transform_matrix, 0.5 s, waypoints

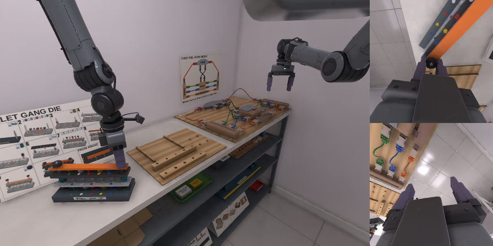R 590 -188 258, 0 0 -100, 0 -100 0, 94. L 75 501 134, 0 0 -100, 86 51 0, 28. Base. Camera -407 239 490, 91 8 -40, 8 -100 -2
right matrix: 1.000 0.000 0.000 0.590 0.000 -1.000 0.000 -0.188 0.000 0.000 -1.000 0.258; gripper: 0.094
left matrix: -0.514 0.858 0.003 0.075 0.858 0.514 -0.002 0.501 -0.003 0.002 -1.000 0.134; gripper: 0.028
base: 0.000 0.000 0.000

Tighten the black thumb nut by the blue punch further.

right matrix: 1.000 0.001 0.000 0.590 0.001 -1.000 0.000 -0.188 0.000 0.000 -1.000 0.258
left matrix: -0.337 0.941 0.003 0.075 0.941 0.337 -0.003 0.502 -0.004 0.001 -1.000 0.134; gripper: 0.000
